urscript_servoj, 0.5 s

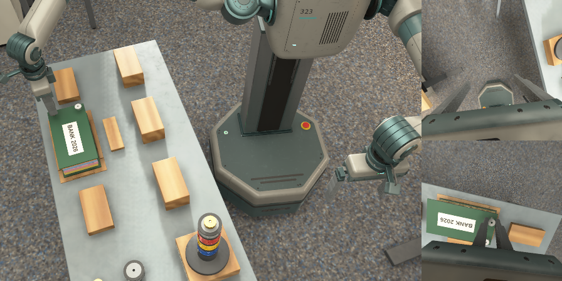R joints 53 117 -81 85 109 -68 -142, 189 -841 896, 0 0 -100, -95 -31 0, 20. L joints 85 6 -62 79 79 -115 70, 639 -27 1026, 0 0 -100, 0 -100 0, 128. Torso joints 656. Base. Camera 1058 -482 1986, -54 10 -84, 12 99 4
servoj([0.9228, 2.0394, -1.4061, 1.4900, 1.9022, -1.1825, -2.4763]) # right
rq_move(215) # right
servoj([1.4831, 0.0981, -1.0898, 1.3766, 1.3781, -2.0126, 1.2137]) # left
rq_move(0) # left
set_torso([0.656])
set_base([0.000, 0.000, 0.0000])

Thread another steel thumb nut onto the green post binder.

servoj([0.9230, 2.0318, -1.4066, 1.4788, 1.9022, -1.1832, -2.4799]) # right
rq_move(255) # right
